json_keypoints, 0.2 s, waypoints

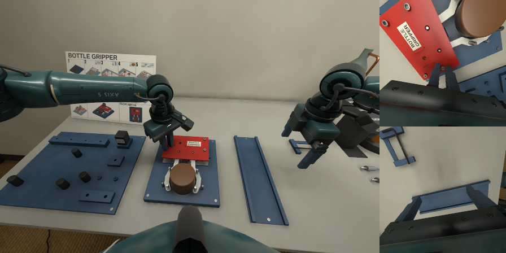R 400 -310 937, 0 0 -100, -100 9 0, 110. L 448 77 891, 0 0 -100, -71 70 0, 14. Base. Head 0 42. Camera 113 0 1279, 74 0 -67, 0 -100 0
{"right": {"points": [400.7, -310.2, 1056.5, 465.1, -316.1, 936.4, 335.6, -304.2, 936.7]}, "left": {"points": [447.8, 76.7, 1011.0, 435.7, 88.8, 891.0, 460.2, 64.5, 891.0]}, "base": [0.0, 0.0, 0.000], "head": [0.001, 0.733]}

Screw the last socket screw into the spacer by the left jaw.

{"right": {"points": [400.7, -310.3, 1056.7, 465.2, -316.2, 936.6, 335.7, -304.3, 936.9]}, "left": {"points": [447.7, 76.6, 1011.1, 431.2, 80.9, 891.1, 464.6, 72.2, 891.1]}, "head": [-0.002, 0.733]}
